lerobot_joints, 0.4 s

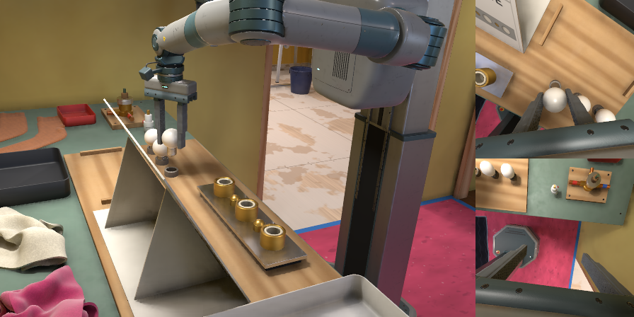R joints 62 87 -29 133 -67 115 -130, 335 -458 302, 0 0 -100, 0 -100 0, 128. L joints 100 8 -109 93 100 -72 -57, 576 -47 110, 0 0 -100, 66 -75 0, 50. Torso joints 707. Base. Camera 895 1105 567, -37 -84 -39, -92 39 4
{"right_j1.pos": 62.1, "right_j2.pos": 87.3, "right_j3.pos": -28.7, "right_j4.pos": 132.9, "right_j5.pos": -66.9, "right_j6.pos": 114.6, "right_j7.pos": -130.0, "right_grip.pos": 100, "left_j1.pos": 100.3, "left_j2.pos": 8.1, "left_j3.pos": -109.1, "left_j4.pos": 92.8, "left_j5.pos": 99.9, "left_j6.pos": -72.2, "left_j7.pos": -57.3, "left_grip.pos": 39, "t1.pos": 707.0, "forward.pos": 0.0, "left.pos": 0.0, "turn_left.pos": 0.0}

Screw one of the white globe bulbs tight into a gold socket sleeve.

{"right_j1.pos": 62.1, "right_j2.pos": 87.3, "right_j3.pos": -28.7, "right_j4.pos": 132.9, "right_j5.pos": -66.9, "right_j6.pos": 114.6, "right_j7.pos": -130.0, "right_grip.pos": 100, "left_j1.pos": 100.5, "left_j2.pos": 8.1, "left_j3.pos": -108.8, "left_j4.pos": 92.7, "left_j5.pos": 100.1, "left_j6.pos": -72.5, "left_j7.pos": -57.4, "left_grip.pos": 37, "t1.pos": 706.9, "forward.pos": 0.0, "left.pos": 0.0, "turn_left.pos": 0.0}
